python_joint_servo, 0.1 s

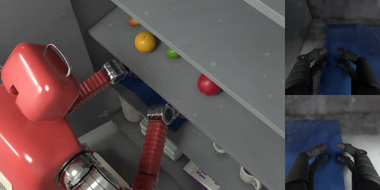R joints 30 7 -32 95 -19 -58 129, 658 -98 440, 77 -1 -64, -1 -100 0, 23, tips 18 -20 146, 18 20 147, -18 21 147, -18 -21 147. L joints 24 -1 -13 98 -11 -53 104, 660 156 439, 77 -2 -64, -3 -100 0, 25, tips 18 19 146, 18 -21 146, -18 -21 147, -18 21 147. Torso joints 145. Camera 30 -637 2071, 27 38 -88, 72 -69 -8
right.servo_j([0.531, 0.114, -0.550, 1.653, -0.323, -1.013, 2.253])
right.gripper.move(0.023)
right.move_thumb(0.018, -0.020, 0.146)
right.move_index(0.018, 0.020, 0.147)
right.move_middle(-0.018, 0.021, 0.147)
right.move_ring(-0.018, -0.021, 0.147)
left.servo_j([0.417, -0.011, -0.219, 1.710, -0.184, -0.919, 1.808])
left.gripper.move(0.025)
left.move_thumb(0.018, 0.019, 0.146)
left.move_index(0.018, -0.021, 0.146)
left.move_middle(-0.018, -0.021, 0.147)
left.move_ring(-0.018, 0.021, 0.147)
torso.move(0.145)

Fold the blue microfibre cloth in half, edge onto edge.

right.servo_j([0.532, 0.107, -0.552, 1.645, -0.330, -1.013, 2.256])
right.gripper.move(0.016)
right.move_thumb(0.018, -0.016, 0.146)
right.move_index(0.018, 0.015, 0.147)
right.move_middle(-0.018, 0.016, 0.147)
right.move_ring(-0.018, -0.016, 0.147)
left.servo_j([0.416, -0.017, -0.221, 1.703, -0.189, -0.917, 1.810])
left.gripper.move(0.017)
left.move_thumb(0.018, 0.014, 0.146)
left.move_index(0.018, -0.017, 0.146)
left.move_middle(-0.018, -0.016, 0.147)
left.move_ring(-0.018, 0.016, 0.147)
